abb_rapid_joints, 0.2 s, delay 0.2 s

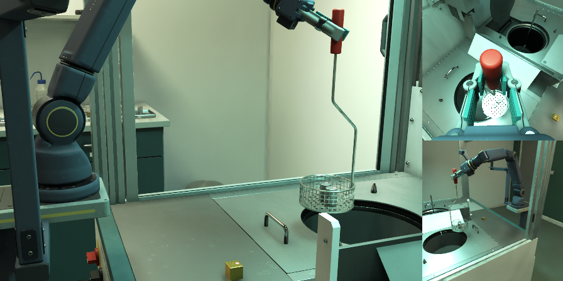R joints -8 24 12 75 -65 69 -92, 667 -28 432, 54 -67 -50, -78 -62 0, 22. Camera 107 -867 425, 31 92 -22, 95 -32 0
MoveAbsJ [-8.2,23.7,11.5,75.4,-65.4,69.2,-92.1], vmax, fine, tool0;
g_MoveTo 21.6;

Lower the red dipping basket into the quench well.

MoveAbsJ [-4.9,32.9,15.4,64.3,-67.7,63.4,-98.7], vmax, fine, tool0;
g_MoveTo 0.0;
